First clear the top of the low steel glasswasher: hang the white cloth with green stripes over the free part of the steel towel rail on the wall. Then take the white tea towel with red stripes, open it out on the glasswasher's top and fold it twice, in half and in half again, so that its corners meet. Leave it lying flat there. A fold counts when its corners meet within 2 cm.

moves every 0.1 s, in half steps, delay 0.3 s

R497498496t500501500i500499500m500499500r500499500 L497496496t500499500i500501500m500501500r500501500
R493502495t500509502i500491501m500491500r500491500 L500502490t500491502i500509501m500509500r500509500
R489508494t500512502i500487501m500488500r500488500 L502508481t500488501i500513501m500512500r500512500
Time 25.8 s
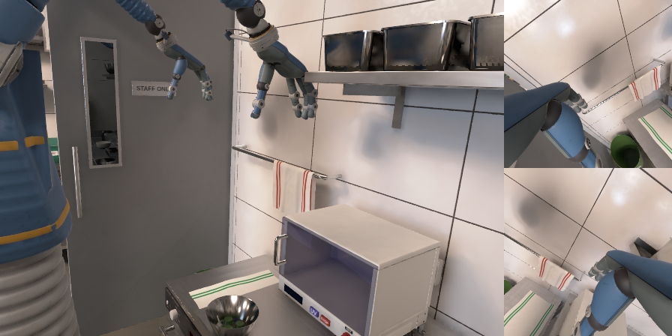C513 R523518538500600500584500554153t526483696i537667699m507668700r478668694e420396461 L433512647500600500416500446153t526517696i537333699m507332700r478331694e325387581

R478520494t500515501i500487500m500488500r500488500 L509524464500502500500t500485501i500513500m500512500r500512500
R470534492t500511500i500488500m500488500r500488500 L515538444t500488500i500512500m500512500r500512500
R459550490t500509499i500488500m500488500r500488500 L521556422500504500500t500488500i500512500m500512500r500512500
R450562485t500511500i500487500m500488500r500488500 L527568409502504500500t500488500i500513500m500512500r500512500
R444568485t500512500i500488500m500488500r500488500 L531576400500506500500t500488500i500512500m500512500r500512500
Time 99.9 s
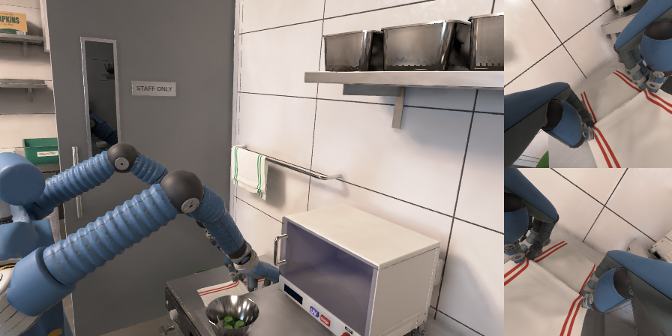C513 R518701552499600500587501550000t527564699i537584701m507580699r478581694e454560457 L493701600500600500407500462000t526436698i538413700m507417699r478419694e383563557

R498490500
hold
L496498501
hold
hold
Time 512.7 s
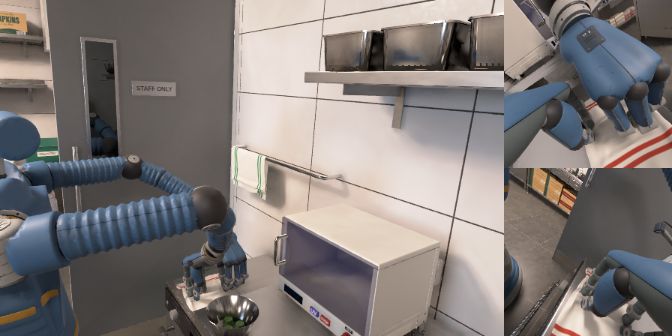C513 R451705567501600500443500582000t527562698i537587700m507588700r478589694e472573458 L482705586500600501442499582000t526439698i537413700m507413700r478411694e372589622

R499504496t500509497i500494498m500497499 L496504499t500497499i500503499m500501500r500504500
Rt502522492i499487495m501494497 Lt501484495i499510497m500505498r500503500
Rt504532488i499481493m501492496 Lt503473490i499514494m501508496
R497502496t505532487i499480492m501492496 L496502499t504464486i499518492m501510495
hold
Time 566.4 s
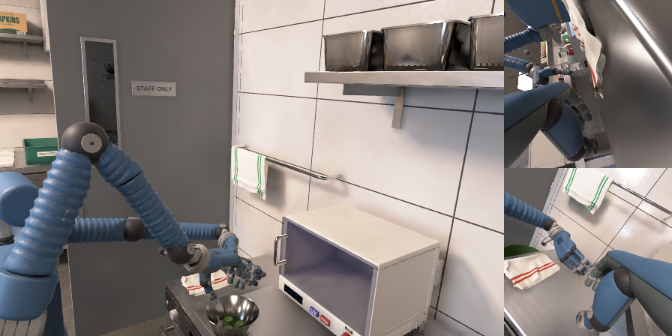C513 R481680539517597519565474572070t526527698i537623699m507623700r478623694e395537468 L514697590586529458540514591050t526463698i537387699m507387699r478386694e373660616

R498490498e515500503 L495488497e515494483
R498478498e513488506 L495476497e516482480
R498462500e515472505 L495460497e516466478
R498448500e515458501 L493446495e516452480
R498436498e513452495 L493436495e513446485
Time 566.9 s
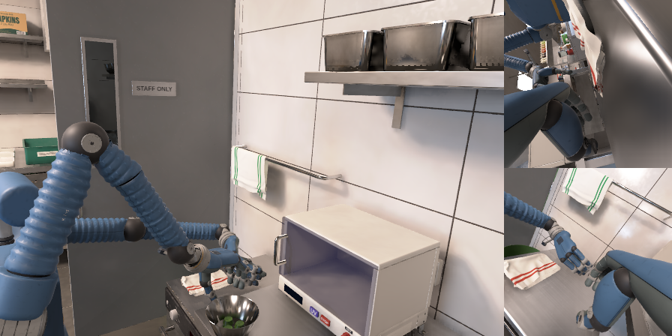C513 R481679539517597519565474572070t526527698i537623699m507623700r478623694e395536468 L515696590586529458539514591050t526463698i537387699m507387699r478386694e373659616

R500438498e513452495 L493436497e515446485
R500442498e514454497 L495440497e516448480
R500452498e517460505 L495452497e520452478
R500452498e515460505 L495454497e518456478
R498454498e516460507 L495454497e518456478
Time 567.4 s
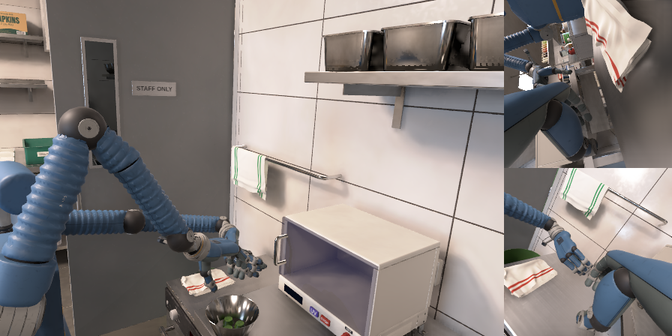C513 R481668539517597519565474572070t526527698i537623699m507623700r478623694e394525466 L515685590586529458539513591050t526463698i537387699m507387699r478386694e372647617

R498452498e515460505 L493450495e516456478
R498450498e515460505 L493448495e518454478
R500450498e517460505 L493448495e518454478
R498450498e517458505 L495448497e520452476
R498450498e517458505 L495448497e520452476
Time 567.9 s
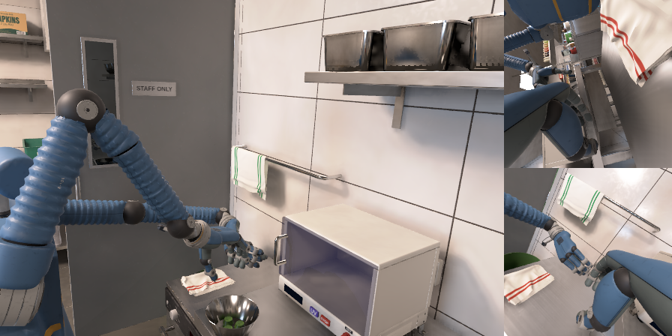C513 R481657539517597519565474572070t526527698i537623699m507623700r478623694e394514467 L515674590586529458540513591050t526463698i537387699m507387699r478386694e372637617

R498450498e515458505 L495448497e520452476
R498452498e516460509 L495452495e520454476
R498462498e520464516 L493460495e521456471
R498476498e522480516 L493474495e521472471
Re519496513
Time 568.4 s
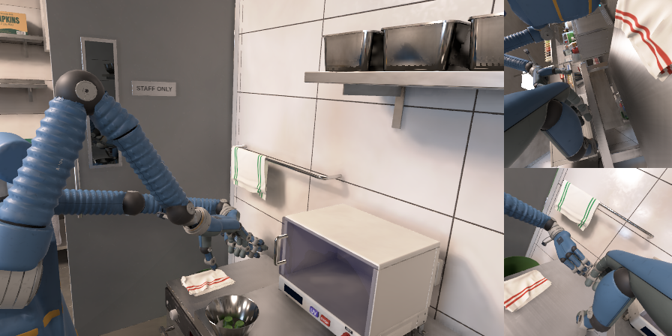C513 R481646539517597519565474572070t526527698i537623699m507623700r478623694e394503467 L515664590586529458539514591050t526463698i537387699m507387699r478386694e372626617

hold
hold
L495492497
hold
Lr500501500
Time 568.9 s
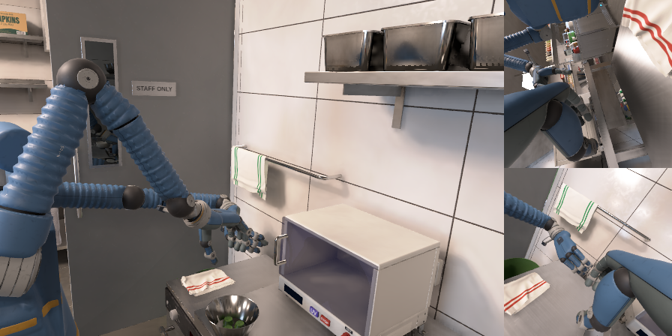C513 R481643539517597519565475572070t526527698i537623699m507623700r478623694e394500468 L515660590586529458539514591050t526463698i537387699m507387699r478386694e373623617

L493494497500498502500t500491500i500508500m500509500r500510500
L489494498501496506500t500489500i500511500m500511500r500513500
L486490503498492513500t500489500i500511500m500511500r500506500
L481488506498488519500t500498500i500501500m500501500r500503500
L475484509495484525500t501489497i500506498m500503499r500502500
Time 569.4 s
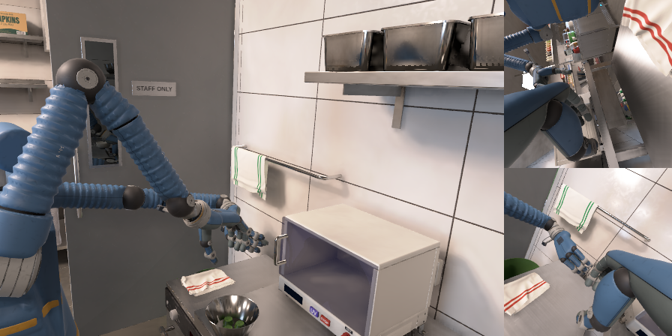C513 R481643539517597519565474572070t526527698i537623699m507623700r478623694e394500468 L515660590586530459539514591041t526458698i537392699m507392699r478392694e372623618

L470484512494480532500t500501500i500501500m500501500
L470482514493478534500t501491498i500506499m500504499
L471480516493478536500t499503502i500499502m500501501
L473480516493478536500t500495499i500502499m500502499
R500498498 L473482516493478536500t501486496i500508497m500505498
